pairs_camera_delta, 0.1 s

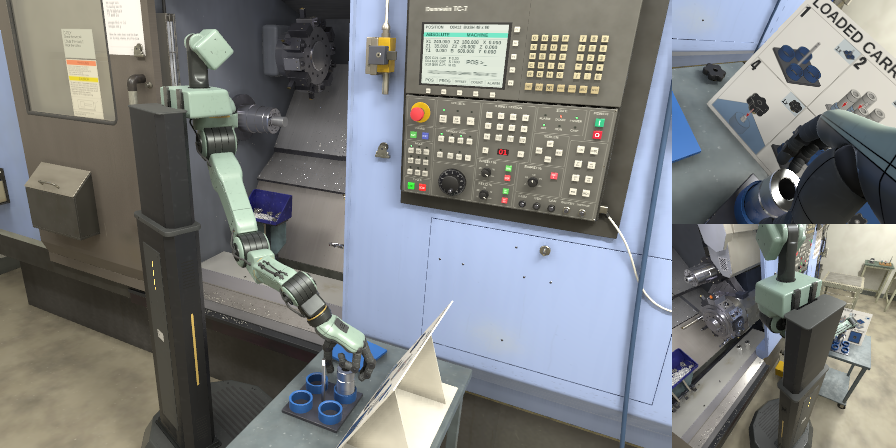R 28 383 1332, -2 94 34, 98 9 -20, 66, tips 19 13 148, 31 99 150, 8 99 150, -13 49 79. Base. Camera 1688, 2 -94 -34

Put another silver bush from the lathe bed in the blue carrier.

position x=+0 y=-31 z=-1 rotation rx=+0.8 ry=-1.9 rz=-0.6 grip=+1 thumb thumb_x=+0 thumb_y=-1 thumb_z=+0 index index_x=+0 index_y=+0 index_z=+0 middle middle_x=+0 middle_y=-1 middle_z=+0 ring ring_x=+0 ring_y=+0 ring_z=-1 | base forward=+0 left=+0 turn_left=+0.0
